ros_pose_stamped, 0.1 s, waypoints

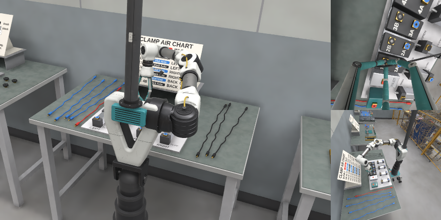R 580 158 929, -18 -1 -98, -95 25 18, 9, tips 0 -11 199, 9 5 199, -10 6 199. Base. Camera -998 -439 1803, 84 25 -48, 31 -95 5
pose: {position: {x: 0.5797, y: 0.1582, z: 0.9292}, orientation: {x: 0.610, y: -0.787, z: -0.052, w: 0.076}}
gripper: {position: 0.0093}
thumb: {thumb_x: 0.0000, thumb_y: -0.0113, thumb_z: 0.1993}
index: {index_x: 0.0092, index_y: 0.0052, index_z: 0.1992}
middle: {middle_x: -0.0099, middle_y: 0.0055, middle_z: 0.1995}
base: {forward: 0.0000, left: 0.0000, turn_left: 0.000}

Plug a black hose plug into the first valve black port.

pose: {position: {x: 0.5799, y: 0.1577, z: 0.9300}, orientation: {x: 0.611, y: -0.786, z: -0.054, w: 0.078}}
gripper: {position: 0.0076}
thumb: {thumb_x: 0.0000, thumb_y: -0.0103, thumb_z: 0.1993}
index: {index_x: 0.0082, index_y: 0.0052, index_z: 0.1991}
middle: {middle_x: -0.0079, middle_y: 0.0045, middle_z: 0.1995}
